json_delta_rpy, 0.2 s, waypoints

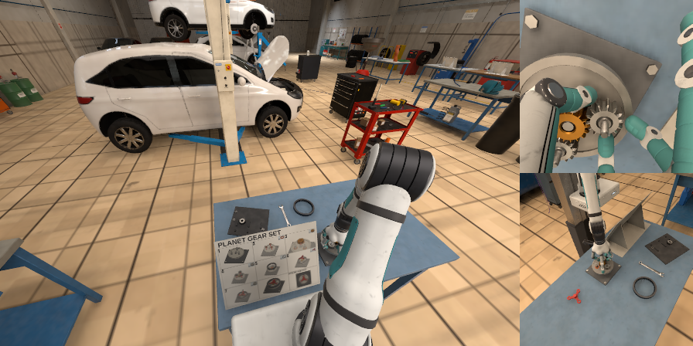R 378 -279 69, 0 0 -100, 54 84 1, 43, tips 0 -29 147, 100 -33 140, 17 23 146, -18 25 146, -99 -32 140. Base. Camera 25 165 883, 76 -18 -63, -23 -97 0

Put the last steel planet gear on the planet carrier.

{"arm": {"position": {"x": 1.2, "y": -0.5, "z": 21.1}, "grip": 0.26, "thumb": {"thumb_x": 0.0, "thumb_y": -0.1, "thumb_z": 0.0}, "index": {"index_x": 12.0, "index_y": -4.0, "index_z": -9.0}, "middle": {"middle_x": -0.2, "middle_y": 0.0, "middle_z": 0.3}, "ring": {"ring_x": 1.5, "ring_y": -0.7, "ring_z": 0.2}, "little": {"little_x": -11.0, "little_y": -4.0, "little_z": -8.0}}, "base": {"forward": -0.1, "left": 0.0, "turn_left": 0.0}}
